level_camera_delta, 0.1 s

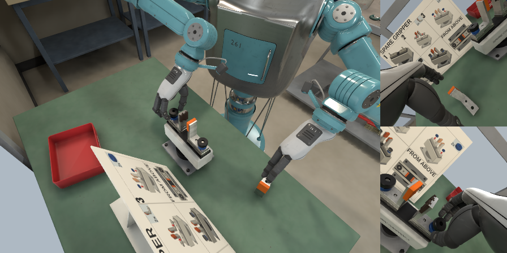R -45 479 431, 0 100 0, -78 0 -62, 33, tips 15 23 124, 21 71 125, 4 72 125. L 235 490 268, 0 100 0, 79 0 62, 96, tips 15 12 123, 21 -106 124, 4 -106 125. Base. Camera 622, 0 79 61, 100 -1 0

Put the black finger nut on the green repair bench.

R502500499500500500501t500500500i500500500m500500500 L500500500
